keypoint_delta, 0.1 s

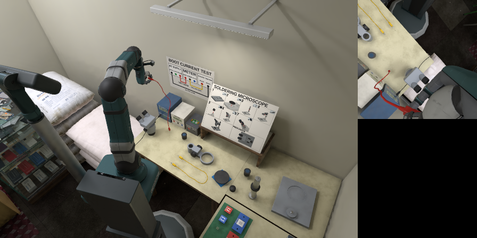R -249 814 1125, 36 63 68, -46 76 -46, 1, tips 16 35 125, 16 57 126, 7 45 62. Base. Camera 2156, -7 72 69, 100 9 0

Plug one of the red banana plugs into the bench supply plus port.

R510508491501504496504497500t501510497i501491497m500500500 B500500500
